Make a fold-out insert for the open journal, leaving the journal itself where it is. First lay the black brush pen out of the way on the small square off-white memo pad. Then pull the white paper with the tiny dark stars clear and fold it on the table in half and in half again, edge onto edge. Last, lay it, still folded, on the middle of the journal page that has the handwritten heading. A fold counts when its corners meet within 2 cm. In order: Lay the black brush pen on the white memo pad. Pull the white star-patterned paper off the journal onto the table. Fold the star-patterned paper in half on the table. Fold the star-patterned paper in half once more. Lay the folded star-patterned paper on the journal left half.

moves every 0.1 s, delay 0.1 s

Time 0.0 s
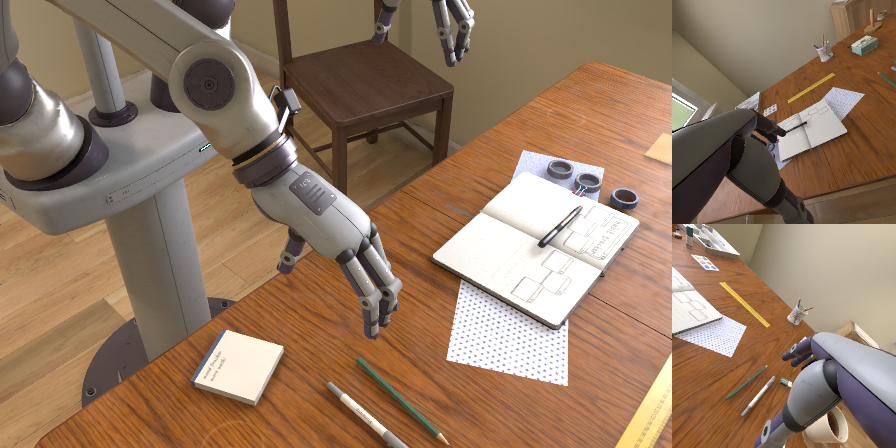C541 R499626371501600500586500449106t516488636i528615637m506616638r482616634 L529607478501600500414501551105t517512636i528385637m505384638r482384634

hold
Lm500501500
Lm500519500r501510502
Lm500542495r504541499
Lm500564476r506569479
Li500501500m500559461r505568459
Lr503541463
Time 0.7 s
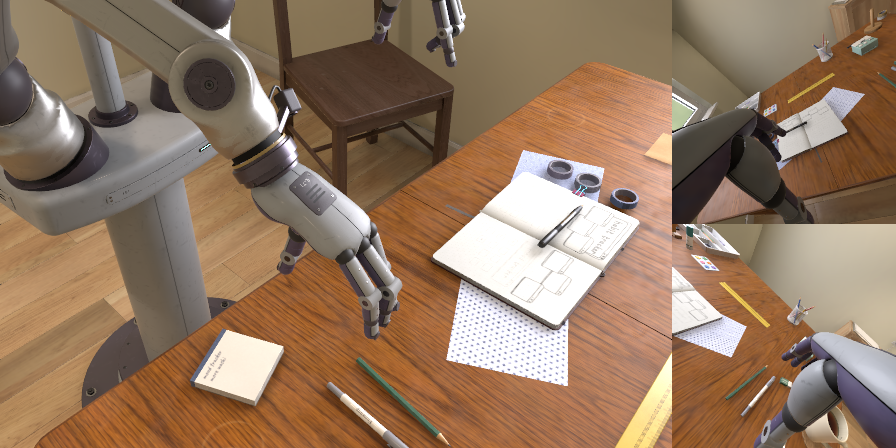C541 R499626371501600500586499449106t516488636i528615637m505616638r482616634 L529607478501600500414501551083t517512636i528385637m505440625r487440625

hold
Lr500505490
Li500501500r500503492
R495500498500501500500 L504504498t500494501i499509501
R487500494500502500500 L510509494501501500500t500489501i499514501
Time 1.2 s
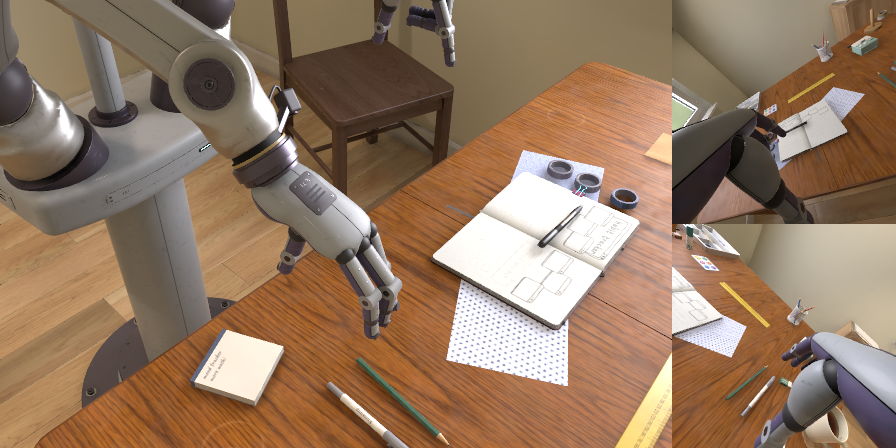C541 R498626370501600500585500448106t516488636i528615637m506616638r482616634 L530608478501600500414501551068t517511636i528389638m506463599r489469590

R476500489500504500500 L520517488501502499500t500488501i499514501
R465500484500507500500 L529525484502503498500t500488500i499512498
R459499482500508500500 L534529481502504498500t500490498i499511490
R456499481500508500500 L536531479502504498500t500490493i499511482
R455500480500509500500 L537532479502504498500t500489484i499512478
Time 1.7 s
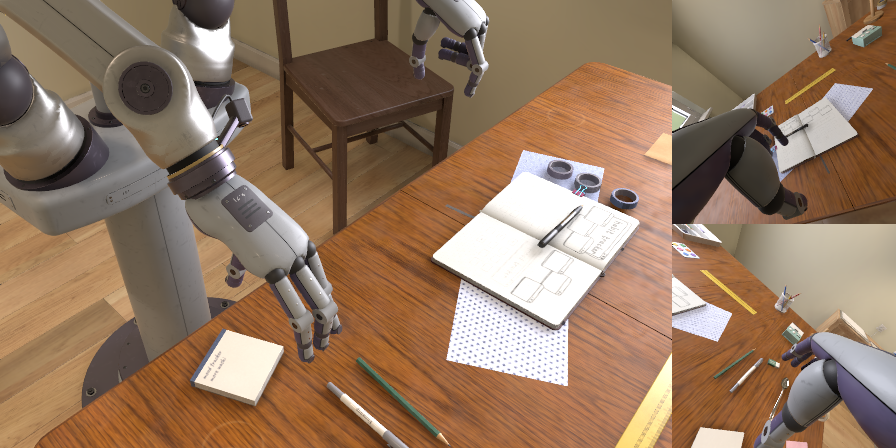C541 R482626363501600500580499439106t516488636i528615637m505616638r482616634 L543620471503600504417500555041t517493636i526409633m505463599r489469589

R455500480500509500500 L537532479502504498500t500487482i499511485
R456499481501508500500 L538531479502504497500t500489485i499511493
R456499480501508501500 L538531479502504497500t500490491i499510499
R455500480500508501500 L538531479502504497500t500490495i500505500
R456500480500508500500 L538531479502504497500t500495498i500502499
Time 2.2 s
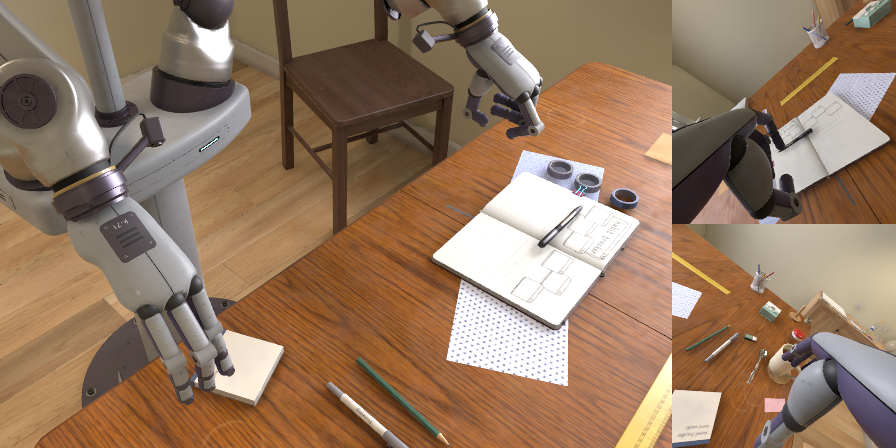C541 R454625351501600500568499426106t516488636i528615637m506616638r482616634 L566639458506599509422500562012t517474614i525427615m506463599r489469589

R458500482500508500500 L537531478502504497500t500495499i499506497m500501497r500501497
R461500483500508501500 L538531478502504498500t500500499i500503500m500500499r500500499
R468499486500506501500 L537530479501504498500t500497500
R480500491500504500500 L535528480501504497500t500497498i500503499m500501500r500501500
R490500496 L527521485501503497500t501491497i499509495m500502495r500501495
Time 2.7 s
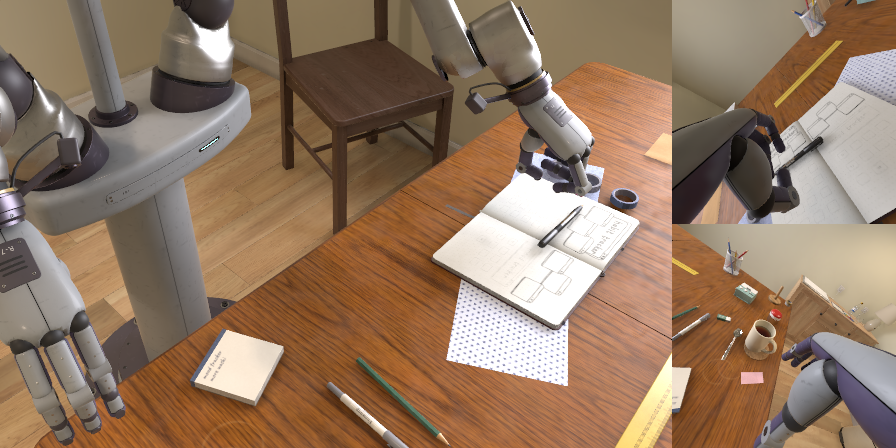C541 R436625343501600500558499419106t516488636i528615637m506616638r482616634 L585656448510599512427500568005t517468613i525431614m505464598r489469587

L517512490501502498500t500500499i500501500m500500501r500500501
L510505495t500502501i500496502
hold
hold
hold
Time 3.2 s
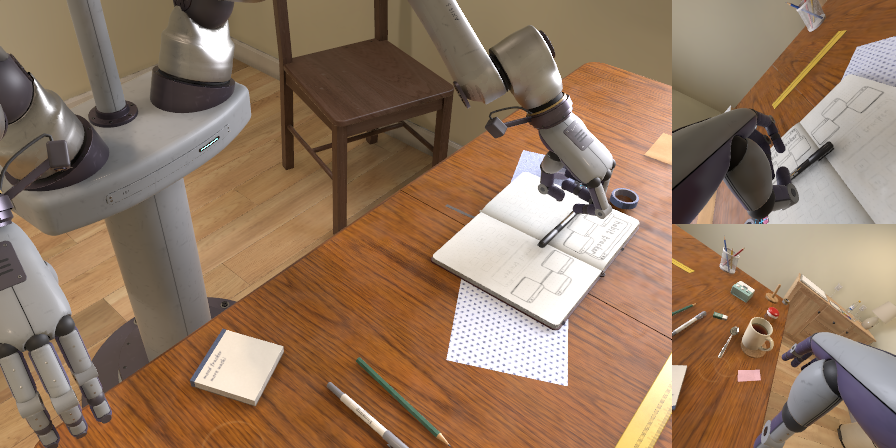C541 R435625342501600500558499418106t516488636i528615637m505616638r482616634 L590660445512599512428500569004t517468612i525431614m505464598r489469588

L500501499
L500509500
L500517501
L500521502
L500519502
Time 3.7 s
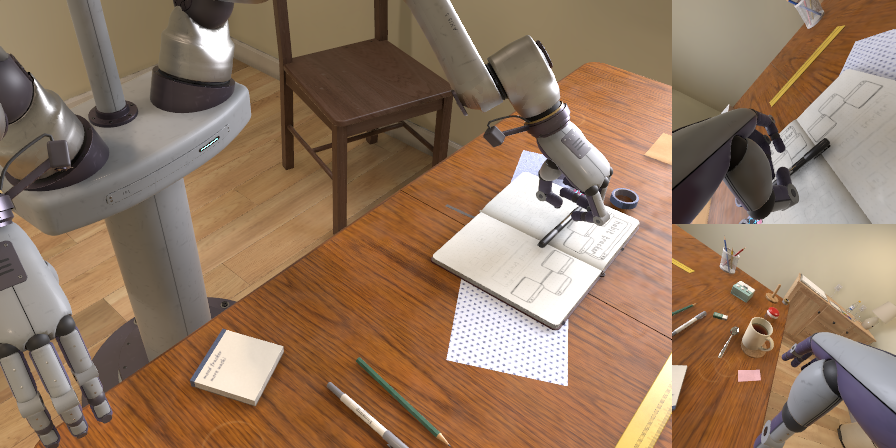C541 R435625342501600500558499418106t516488636i528615637m505616638r482616634 L590664445512599512428500569004t517468612i525430614m505464599r489469588

L500511501
hold
hold
hold
L501501500
L501504500
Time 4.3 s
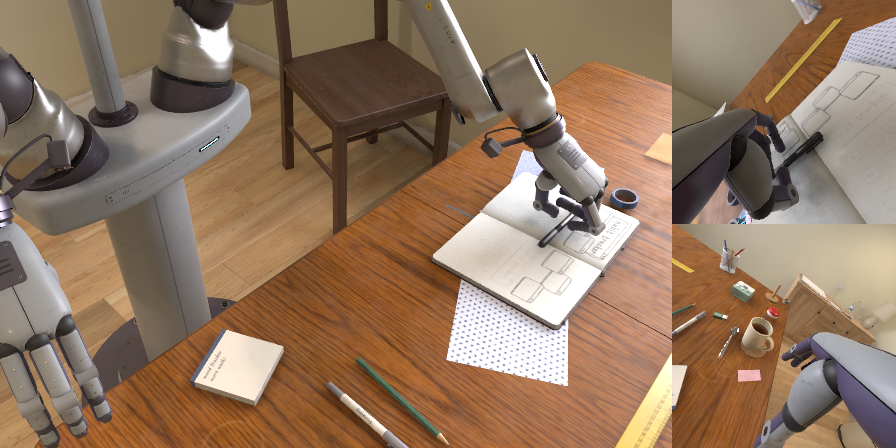C541 R435625342501600500558499418106t516488636i528615637m505616638r482616634 L590668446512599512428500569004t517468612i525430614m506464599r489469588

L500506500
L500506500
L500506500
L500505500
L500500500
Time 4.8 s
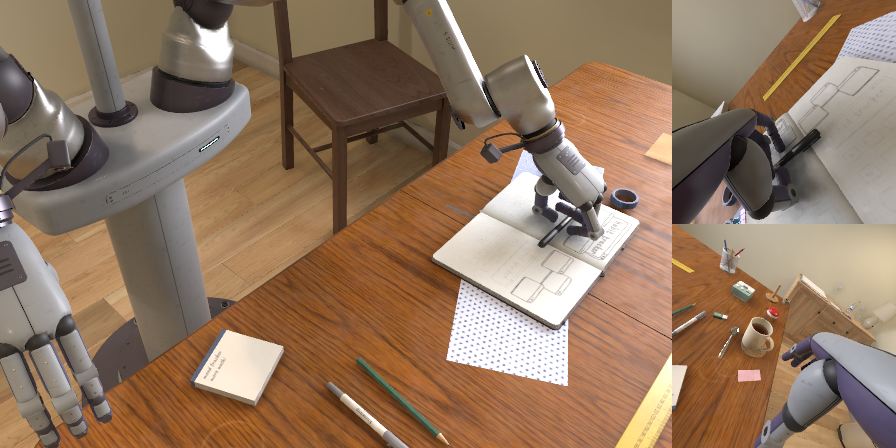C541 R435625342501600500558499418106t516488636i528615637m505616638r482616634 L590671446512599512428500569004t517468612i525430614m505464599r489469588

Li500499501
hold
hold
Li500499501
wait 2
Lt500495500i500504500
Li500505500
hold
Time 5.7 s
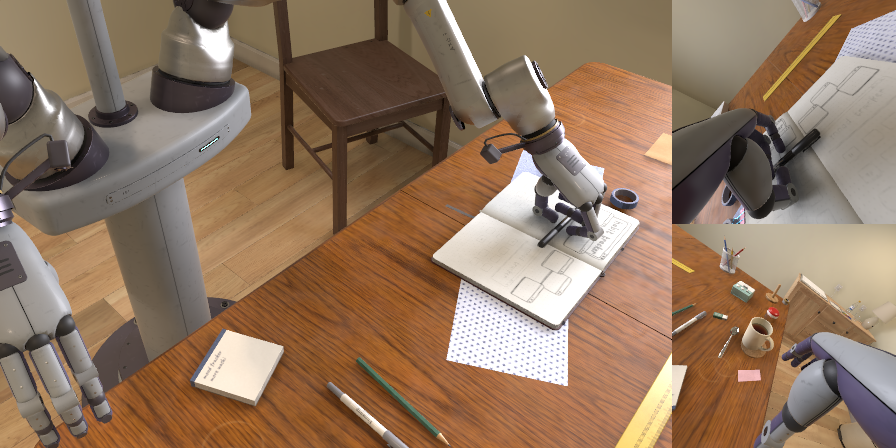C541 R435625342501600500558499418106t516488636i528615637m506616638r482616634 L590671446512599512428500569001t517466613i525432614m506464599r489469588

Lt500498500i500505500
Li500505500
Lt500498500i500505500
Lt500497500i500505500
Lt500499500i500500501
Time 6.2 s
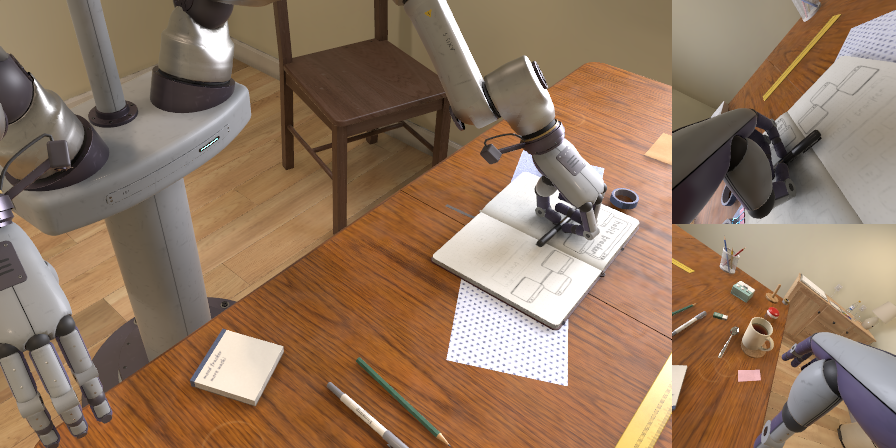C541 R435625342501600500558499418106t516488636i528615637m505616638r482616634 L590671446512599512428500569000t517462613i524440614m506464599r489469588

Lt500499499i500501499m500500498r500500498
L500501500t501498498i500502498m500502495r500502495
L500502500m500502495
Lt501497499i500504498m500502495r500501495
Lt500498499m500502495r500501495
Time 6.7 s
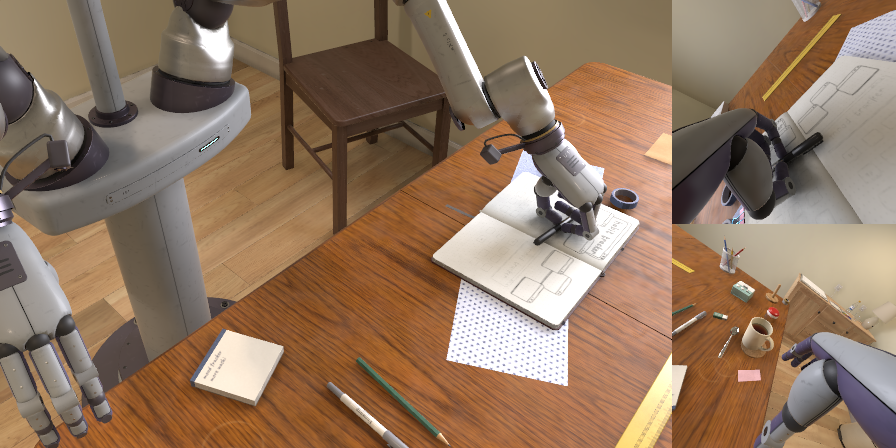C541 R435625342501600500558499418106t516488636i528615637m505616638r482616634 L590671446512599512428500569000t518461612i524440614m505466593r489471583

Lm500502495r500501495
L500502500m500502495r500501495
Lm500501495r500501495
hold
Lm500500496r500500496
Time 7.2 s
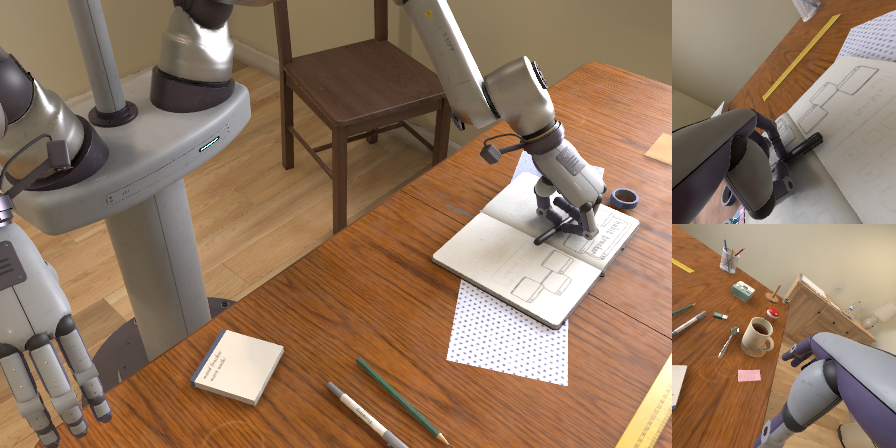C541 R435625342501600500558499418106t516488636i528615637m506616638r482616634 L590671446512599512428500569000t518460613i524440614m505468586r489472575

L500500500
L500498500
L500494500
L498488499
L495483497
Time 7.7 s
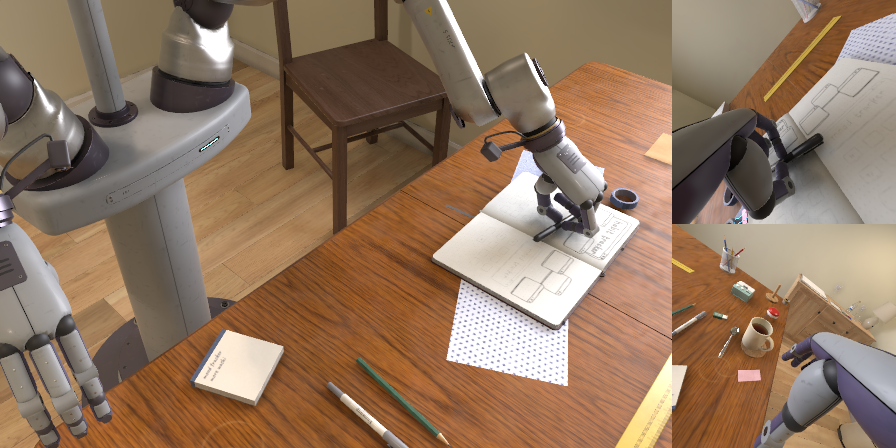C541 R435625342501600500558499418106t516488636i528615637m506616638r482616634 L590669446512599512428500569000t518460613i524440614m506468583r489472573

L487477493501501500500
L476470487
L466475482501502500500
L459486479501504500500
L455496476500505501500
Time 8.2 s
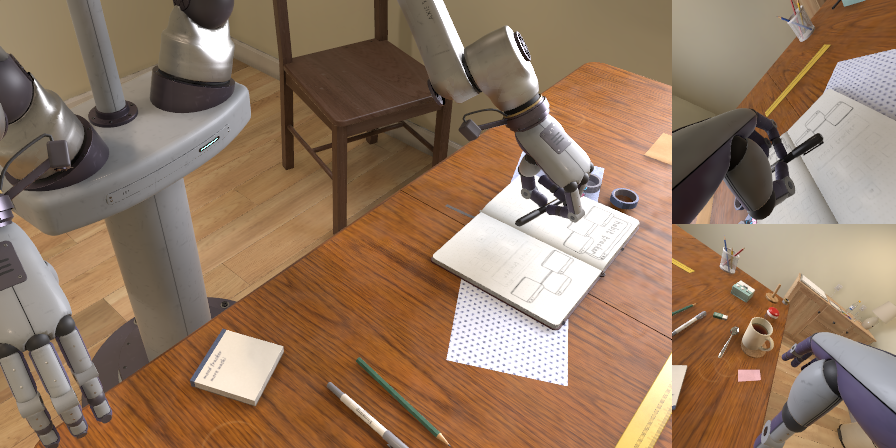C541 R435625342501600500558499418106t516488636i528615637m506616638r482616634 L578657439513598513430500571000t518460613i524440614m505468583r489472573

L454499476500504501500
L454501476500504500500
L454500476500504500500
L454501476500504501500
L454501475500504501500
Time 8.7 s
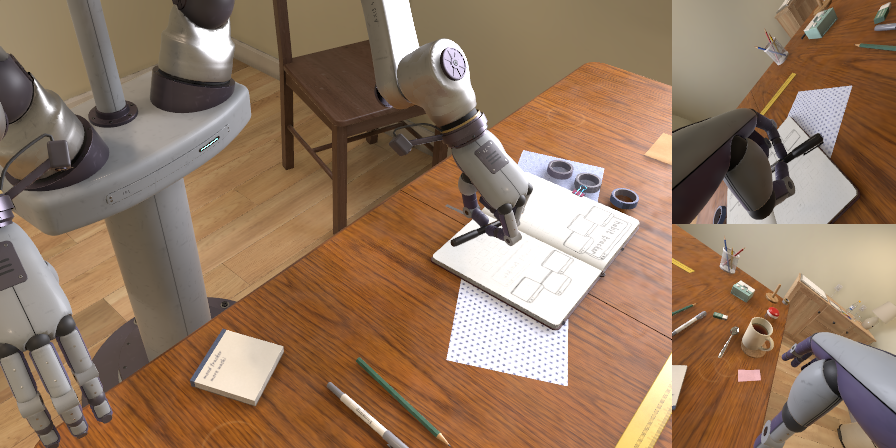C541 R435625342501600500558499418106t516488636i528615637m505616638r482616634 L550656424514598512436500577000t518460613i524440614m506468583r489472573

L455501476500504501500
L454500475500504501500
L455500476500504500500
L455500476500504500500
L455501476500504501500
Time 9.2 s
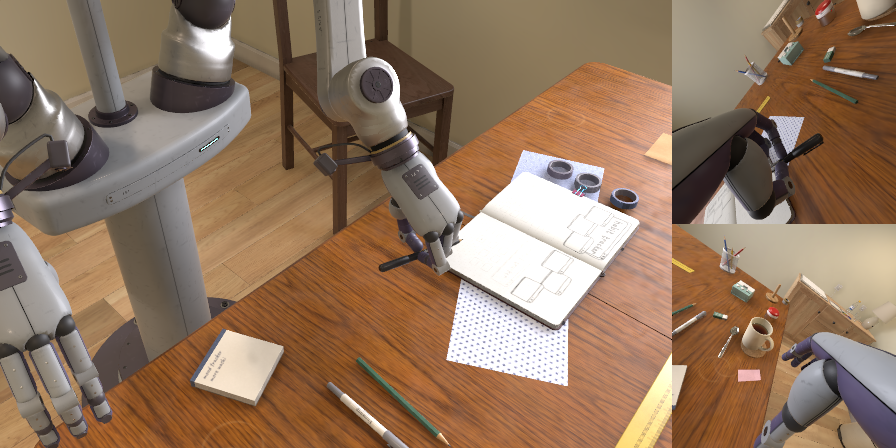C541 R435625342501600500558499418106t516488636i528615637m506616638r482616634 L528656411515598511441500581000t518460613i524440614m505468583r489472573

L454501475500504501500
L455500476500504500500
L455499476500504500500
L454500475500504500500
L455500475500504500500
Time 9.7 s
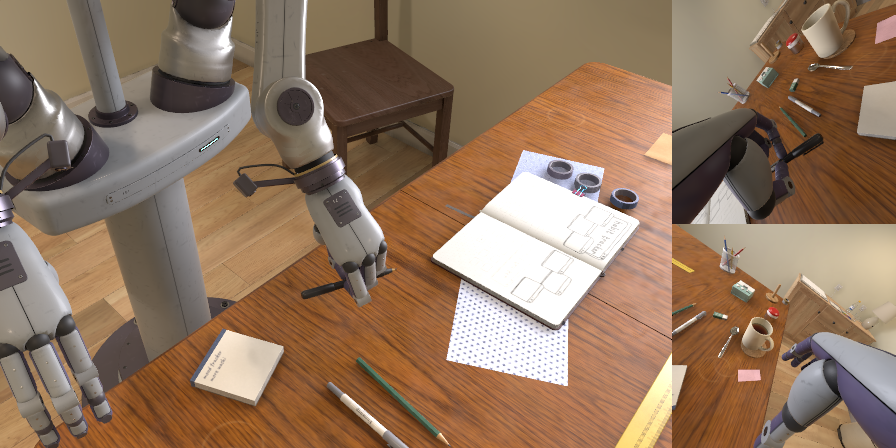C541 R435625342501600500558499418106t516488636i528615637m505616638r482616634 L500656396515598509448500586000t517460613i524440614m506468583r489472573

L455503476500504500500
L456504476500504500500
L461508479500504500500
L469513483
L475518486499501500500
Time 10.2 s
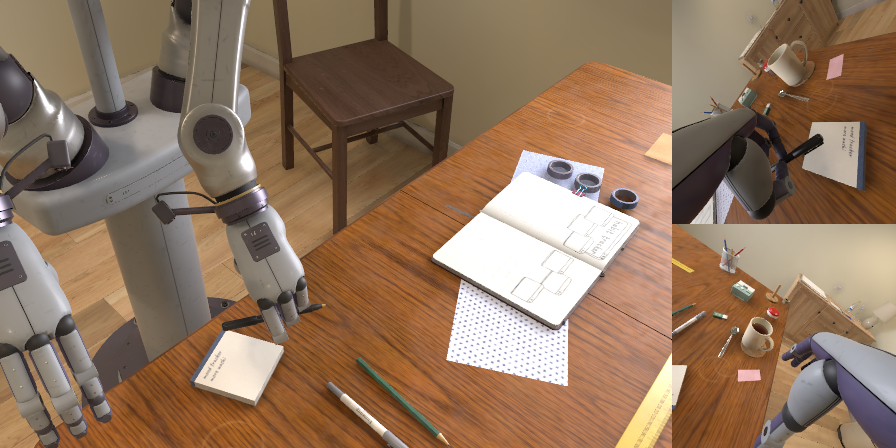C541 R435625342501600500558499418106t516488636i528615637m506616638r482616634 L480659385515598509454499589000t518460613i524441614m505468583r489472573

L479522488499501500500
L483522491500501500500
L486519492500501500500
L491513495
hold
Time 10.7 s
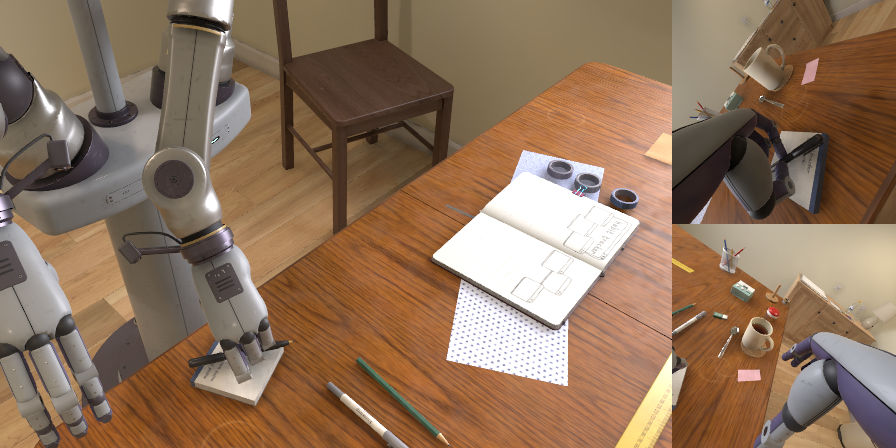C541 R435625342501600500558499418106t516488636i528615637m505616638r482616634 L469671379516598508455499589000t518460613i524441614m506468583r489472573

Lt500498498i500502499m500500499r500499499
L500500500
hold
L500502500
L500504500
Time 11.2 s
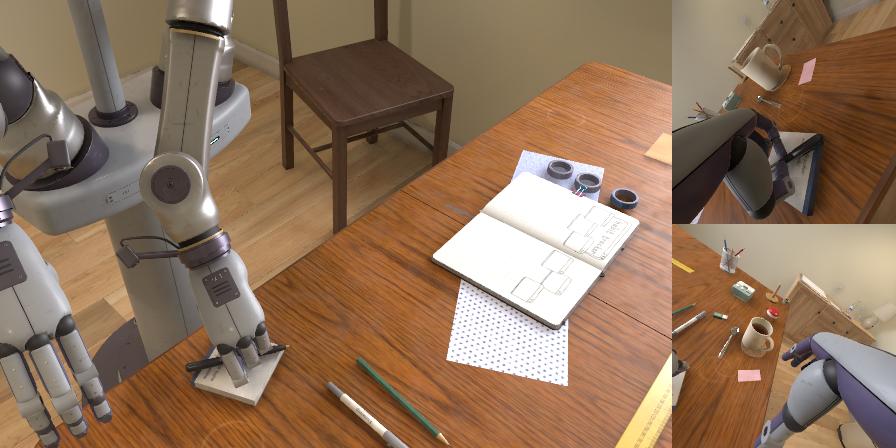C541 R435625342501600500558499418106t516488636i528615637m506616638r482616634 L469671379516598508455500589000t517460613i524440614m506468582r489471572

L500505500
L500500500
hold
hold
hold
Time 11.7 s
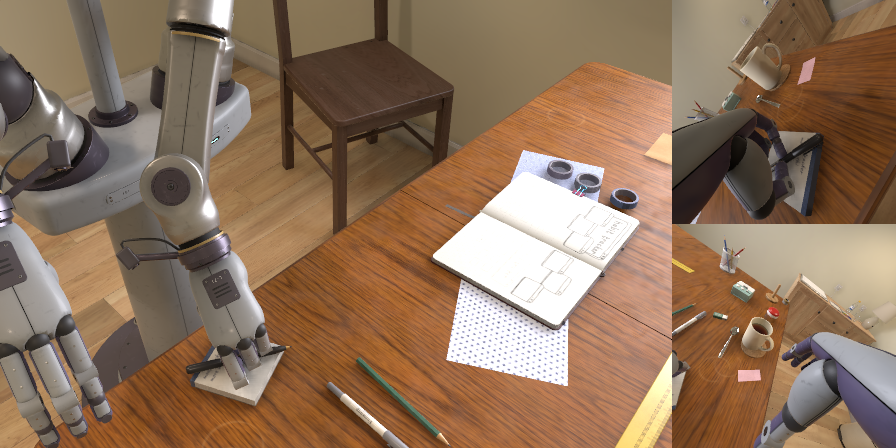C541 R435625342501600500558499418106t516488636i528615637m506616638r482616634 L469672379516598508455500589000t517460613i524440614m506468582r489471572

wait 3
Lt500499499i500501499
Lt500501500i500499500
Li500499500
Lt500502500i500498500
Lt500503500i500498500
Lt500504500i500496500
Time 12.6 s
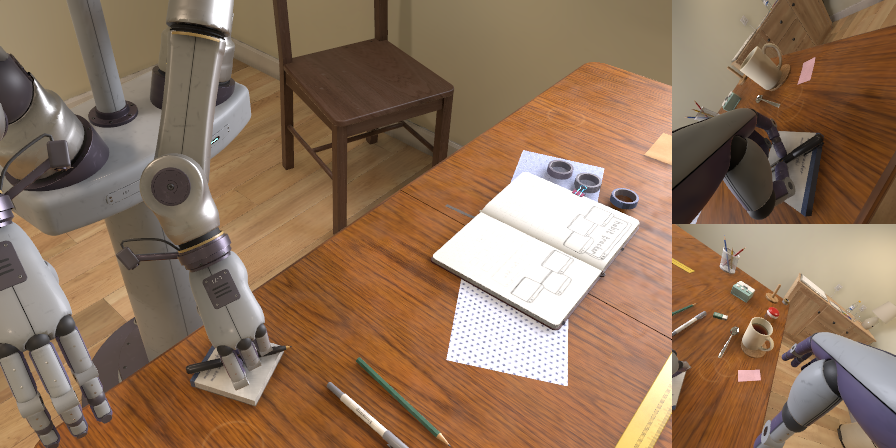C541 R435625342501600500558499418106t516488636i528615637m506616638r482616634 L469672379516598508455500589000t517461613i524438614m505468582r489471572

Lt500506500i501492500m500499508r500500507
Lm500497510r500499510
Lm500497512r500498510
Lm500497509r500498509
Lr500499506
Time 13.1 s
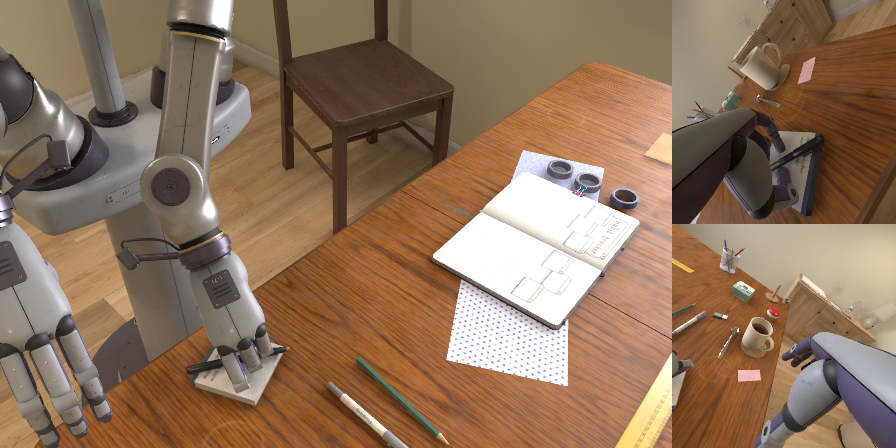C541 R435625342501600500558499418106t516488636i528615637m506616638r482616634 L469672379516598508455500589004t517468613i525430614m505465594r489470582

Lm500499503r500500504
Lr500500502
hold
hold
L501494500
L501485500
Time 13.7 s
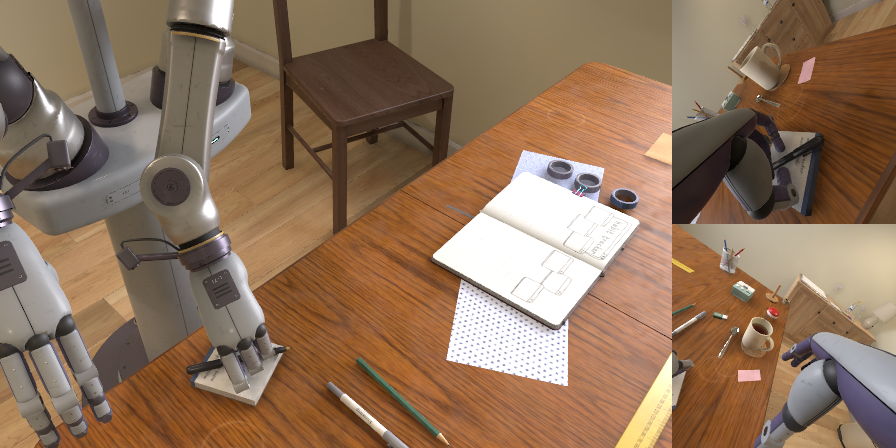C541 R435625342501600500558499418106t516488636i528615637m506616638r482616634 L469671379516598508455500589005t517468613i525430614m505464598r489470588

L503476501
L508469502
L512464502
L514461502
L512466502
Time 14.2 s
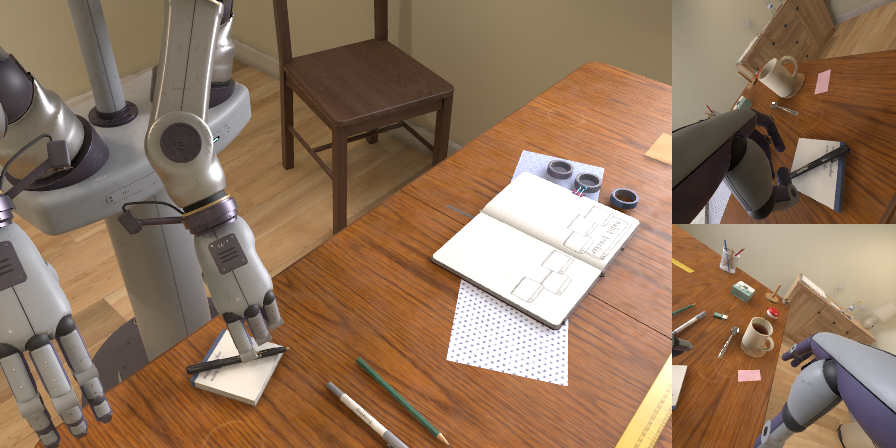C541 R435625342501600500558499418106t516488636i528615637m505616638r482616634 L474653380516598508455500589005t517468613i525430614m506464598r489470588

L509477502
L505487501
hold
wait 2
Lt501499500i500499501m500499501
Lt519490504i501485510m500494512r500499504
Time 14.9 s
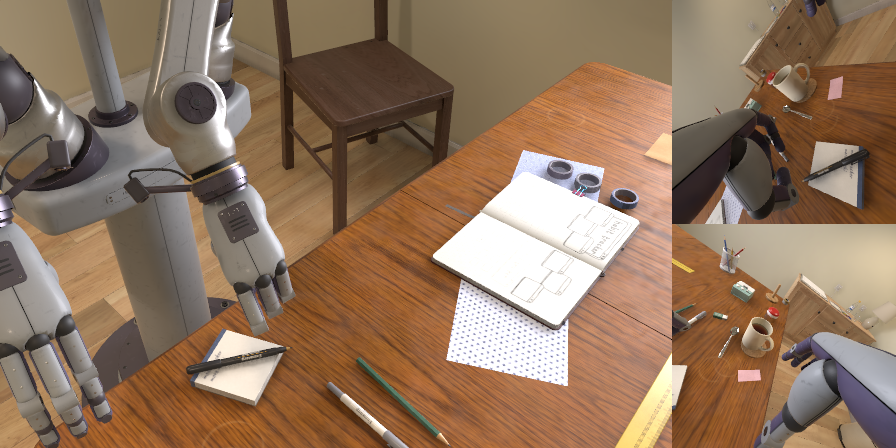C541 R435625342501600500558499418106t516488636i528615637m506616638r482616634 L477647381516598508455500589005t517468613i525430614m505464598r489470588

Lt543473500i504454515m500461539r499487525
Lt551454488i507428500m500405536r495433547
Lt536443473i507435486m500386507r491390526
Lt506443467m500408476r490395496
Lt488461477i502482486r494436476
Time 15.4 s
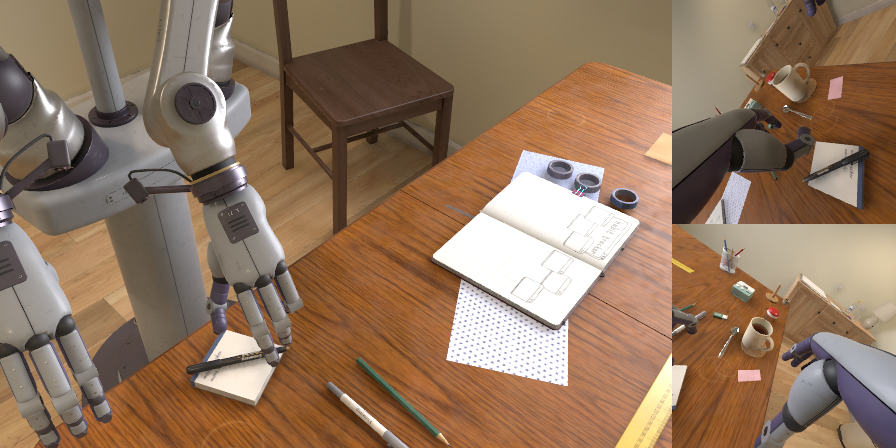C541 R435625342501600500558499418106t516488636i528615637m506616638r482616634 L477647380516598508455500589040t573425605i531360621m506377640r485408636

Lt486481489i501491491m500485485r497474480
Lt491495499m500496495r499489489
Rt502501500i500501500 Lt496499500m500497496
Rt526517503i501511496m500506499r500502500 Lt498499500i500499498
Rt557549493i502522489m500522496r499511496 Lt499500500r500499499
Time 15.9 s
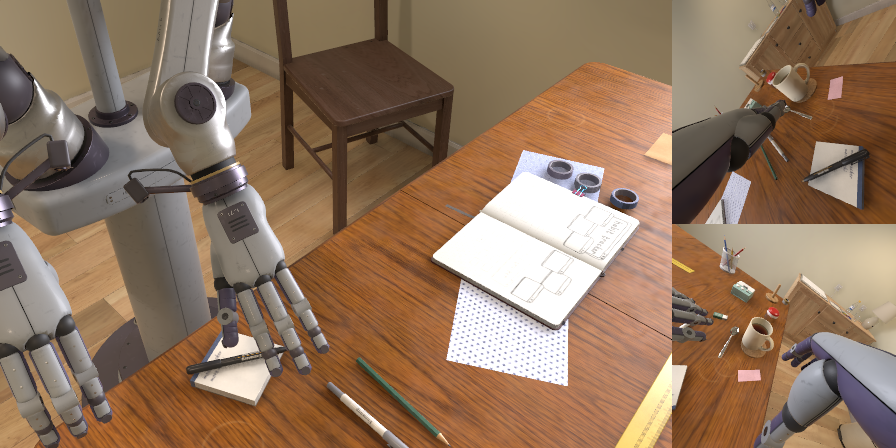C541 R435625342501600500558499418106t518489636i528615637m505616638r482616634 L477647381516598508455500589033t561386582i533341606m506331612r478340607

Rt563580472i504536475m500541485r498522492
Rt531596452i504531475m500538482r497531483
Rt489582453m500529480r497531478
Rt474548471m500515487r498517486
Rt481518490m500509491r499510490
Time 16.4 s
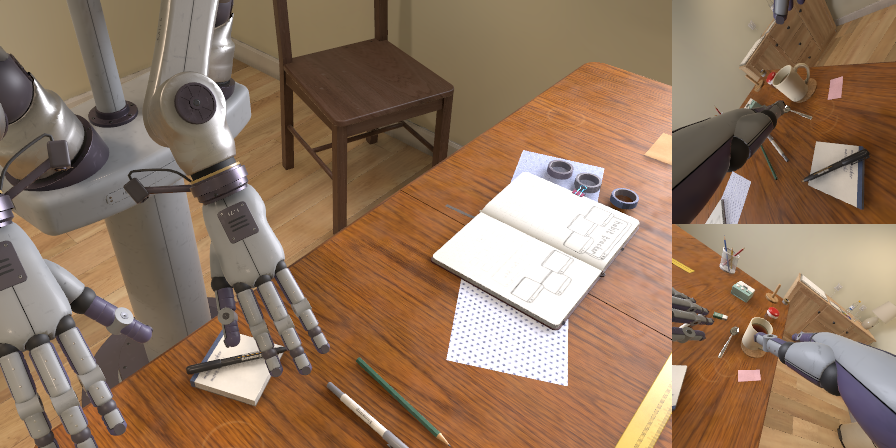C541 R435625342501600500558499418047t583594593i533655610m506661620r479649618 L477647381516598508455500589034t561386582i534340605m506330611r478340606

Rt491505499i500502497r499506494
R501501505501499500500 L504500502501501500500
R503504519503497499500t498501500r500502498 L516500509504502498500
R506506534506494498500t499501499i500501499 L527499516507504495500
R508508542508493496500r500500499 L532499519510506493500
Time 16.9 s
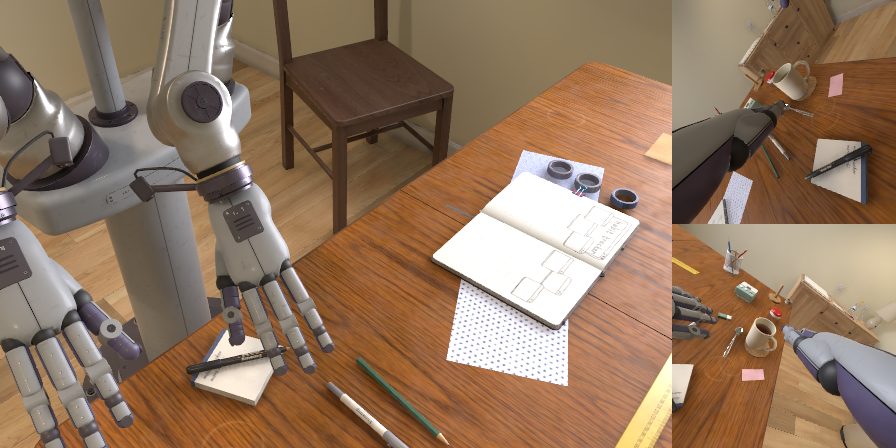C541 R436626346502600502560501420034t561613583i533658606m506670611r478661606 L480647382517598511457498590034t561386582i534340605m506330611r478340606

R509510545510493494500r500500499 L535498520512508492500
R509512546510493493500r500500499 L538497520513509492500
R510513548510493494500r500500501 L539496520513510492500
R510514549510494494500 L540495520514510493500
R512514549509494494500 L541495520514510494500
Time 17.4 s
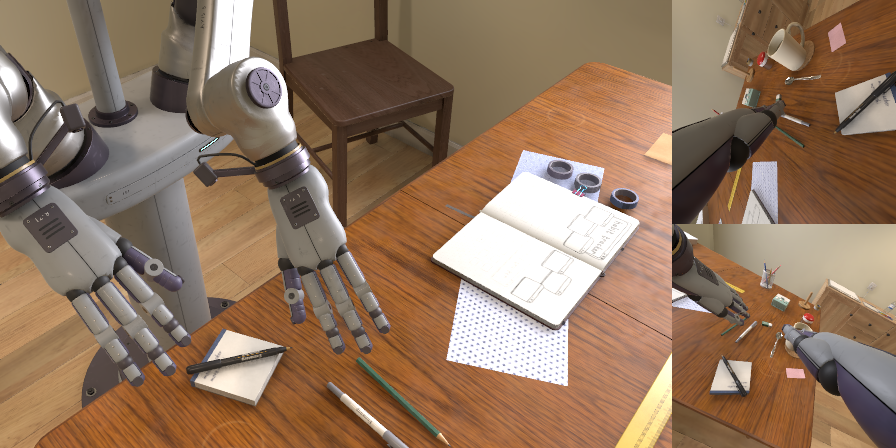C541 R442631374511597521571507430034t561614582i533659605m505670611r478661606 L502645395535589529471481594034t561386582i534340605m506330611r478340606

R512515549508493495500 L542495519514510495500
R512516550507493495500r500501499 L544495520514511495500
R512516550506494496500r500501498 L545495519514512496500
R512516549505495497500 L546496518513512497500
R513516550504494499500 L547497518513512498500
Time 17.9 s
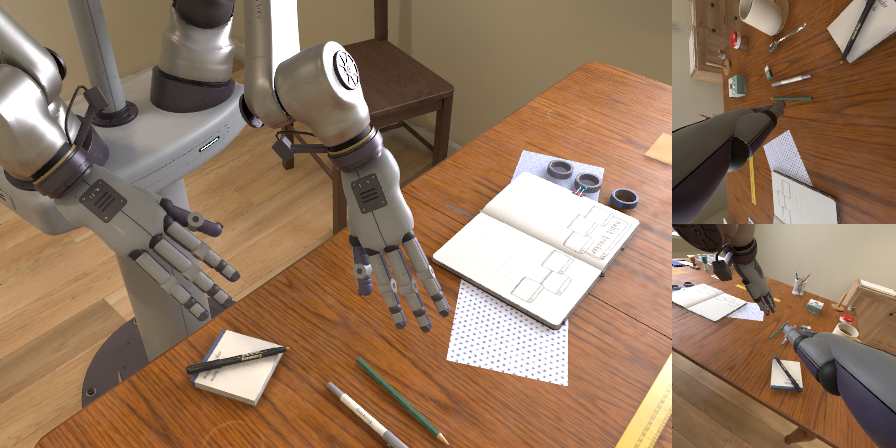C541 R448639400517592535580508440034t561614582i533659605m505670611r478661605 L527641407549576542487458590034t561386582i534340605m505330611r478340606

R513516551502493500500 L548498518512513499500
R513516550501492500500 L549499517511513500500
R512515549500492501500 L547501517509513500500
R513515550498492502500 L545506515508512500500
R513515549496491503500 L537513512507510500500
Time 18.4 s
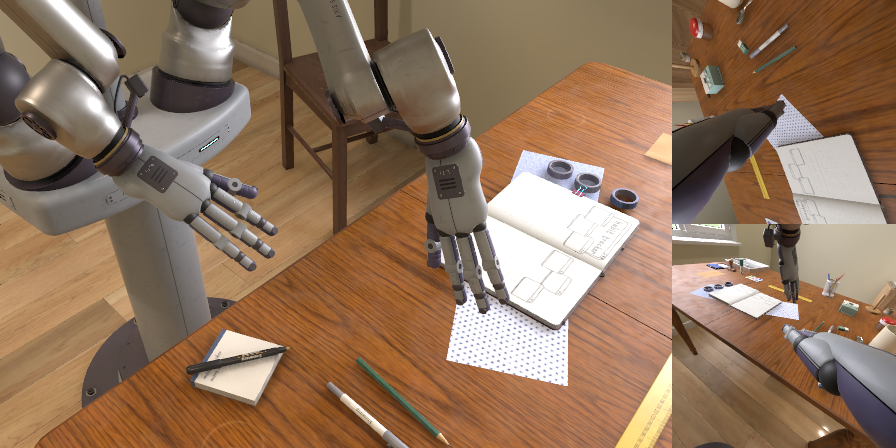C541 R454647425512592538587509451034t561614582i533659605m505670611r478662605 L551641416559568544506442581034t561386582i534340605m506330611r478340606

R513516548494490504500 L521524506505505501500
R513516548492491504500 L508525502
R514517549490491503500 L502516500501499500500
R514518549489491503500
R514518547488491503500
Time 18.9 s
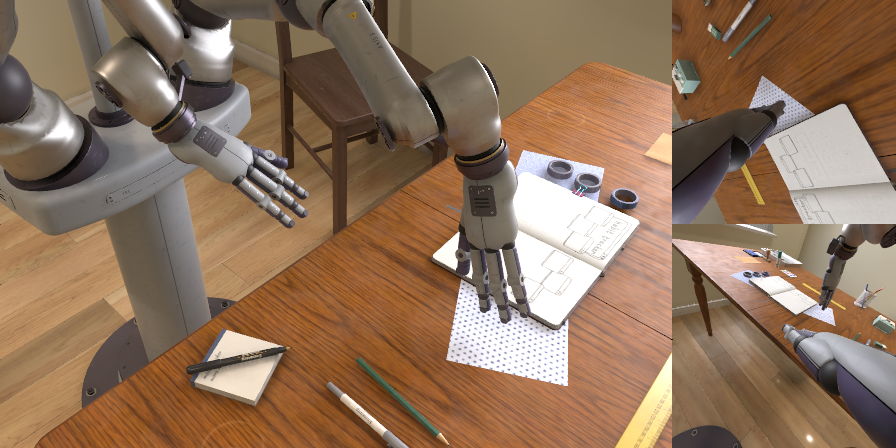C541 R461656452500597525593509465034t561614582i533659605m506670611r478662605 L562650420561565545513436576034t561386582i534340605m505330611r478340606

R513521544488492504500 L500500500
R510529533491495506500
R507536521495497507500
R504537510498499506500
R502531504499500505500
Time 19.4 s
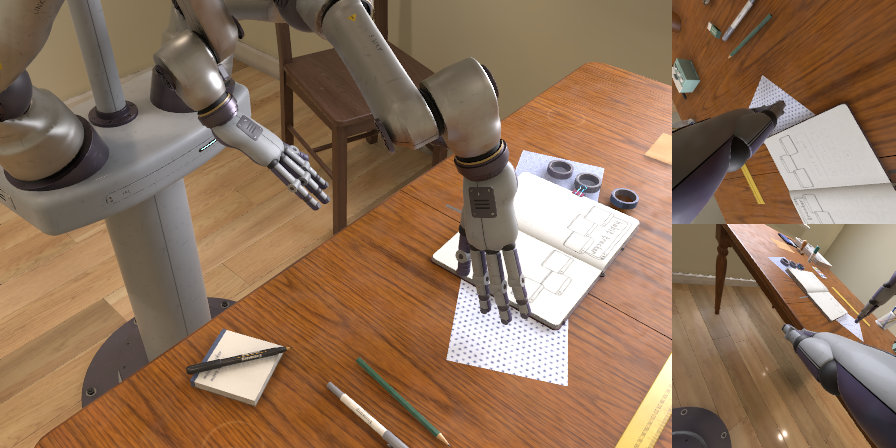C541 R466671471488599505596513474034t561614582i533659605m506670611r478662605 L562650420561565545513436576034t561386582i534340605m506330611r478340606

R501517500500501503500
hold
hold
hold
hold
L500509500500501500500
